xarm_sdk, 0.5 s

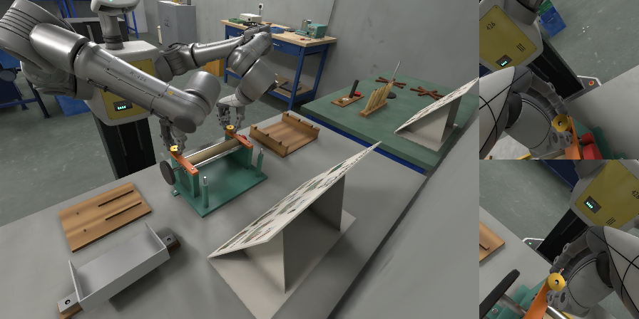R 540 -37 134, 0 -1 -100, -99 -12 0, 22, tips 15 31 134, 26 69 136, 7 69 133, -11 46 61. L 541 183 132, 0 -2 -100, 99 12 0, 22, tips 15 -31 134, 25 -69 134, 7 -69 135, -11 -45 61. Base. Camera 1074 -296 554, -55 56 -62, 67 74 7
right.set_servo_cartesian([539.8, -37.4, 133.5, 180.0, -0.5, -83.0])
right.set_gripper_position(177)
right.move_thumb(15.5, 31.4, 133.6)
right.move_index(25.6, 69.3, 135.7)
right.move_middle(6.9, 69.2, 133.4)
right.move_ring(-10.6, 45.7, 60.9)
left.set_servo_cartesian([540.6, 182.7, 132.3, 179.8, 1.0, 97.1])
left.set_gripper_position(183)
left.move_thumb(15.3, -30.6, 134.0)
left.move_index(25.2, -69.0, 134.0)
left.move_middle(7.0, -69.2, 135.3)
left.move_ring(-10.9, -45.5, 61.1)
base.move(0.0, 0.0, 0.0)

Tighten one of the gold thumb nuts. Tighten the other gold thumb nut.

right.set_servo_cartesian([539.4, -40.3, 134.0, 179.9, 0.1, -81.3])
right.set_gripper_position(208)
right.move_thumb(15.4, 30.1, 133.6)
right.move_index(25.8, 71.8, 135.9)
right.move_middle(6.7, 71.5, 133.4)
right.move_ring(-10.6, 45.4, 62.2)
left.set_servo_cartesian([538.5, 177.6, 132.3, 179.9, 0.0, 98.9])
left.set_gripper_position(213)
left.move_thumb(15.0, -28.2, 134.2)
left.move_index(24.8, -69.7, 134.1)
left.move_middle(6.6, -70.4, 135.5)
left.move_ring(-10.8, -44.5, 62.5)
base.move(0.0, -0.1, 0.0)
